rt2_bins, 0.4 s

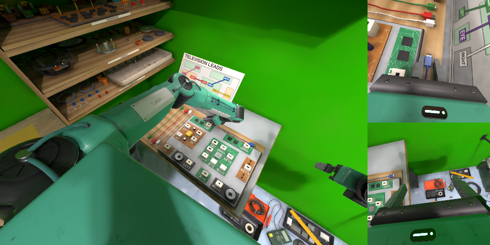R 512 -284 256, 64 -7 -77, -10 -99 0, 110. L 706 237 28, 7 73 -68, 100 -9 0, 23. Base. Head 32 50. Camera 121 39 706, 54 34 -77, 53 -85 0

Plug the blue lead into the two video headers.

0 128 128 128 128 128 128 0 128 129 128 128 128 128 255 128 128 128 128 128
